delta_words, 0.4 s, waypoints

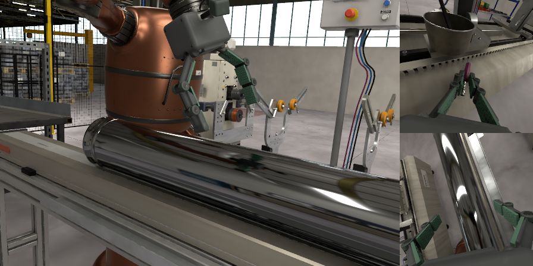R 59 81 584, 43 90 -5, -64 27 -72, 138. L 212 600 1669, 82 54 20, 24 0 -97, 15. Camera 1115, 1 19 98, 100 -6 0

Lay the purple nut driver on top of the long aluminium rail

R right 0 L left 23 up 53 near 18 tipnear 4 cw 1 tipleft 1 close 9
